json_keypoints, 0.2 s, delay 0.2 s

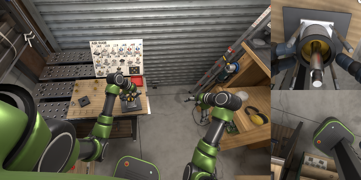R 500 -224 181, 0 0 -100, -71 -70 0, 126, tips 0 -75 146, 12 74 147, -12 74 147. L 501 177 120, 1 -1 -100, 46 -89 2, 53, tips 0 36 133, 12 -35 134, -12 -35 134. Base. Camera 102 21 859, 53 16 -83, 29 -96 0
{"right": {"points": [500.4, -224.4, 300.9, 552.2, -173.0, 180.8, 448.4, -275.9, 181.0], "thumb": [0.0, -74.9, 145.6], "index": [11.5, 73.7, 146.7], "middle": [-11.5, 73.7, 146.7]}, "left": {"points": [500.1, 179.1, 240.3, 517.9, 144.8, 120.9, 484.2, 209.9, 119.7], "thumb": [0.0, 35.6, 133.4], "index": [11.5, -34.8, 134.2], "middle": [-11.5, -34.8, 134.3]}, "base": [0.0, 0.0, 0.000]}

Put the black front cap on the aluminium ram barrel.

{"right": {"points": [500.4, -224.6, 300.9, 552.0, -173.2, 180.8, 448.3, -276.1, 181.1], "index": [11.5, 73.6, 146.8], "middle": [-11.5, 73.6, 146.8]}, "left": {"points": [500.3, 179.4, 283.7, 518.1, 145.0, 164.4, 484.3, 210.3, 163.1], "index": [11.5, -34.5, 134.1], "middle": [-11.5, -34.5, 134.1]}, "base": [-0.1, 0.0, 0.000]}
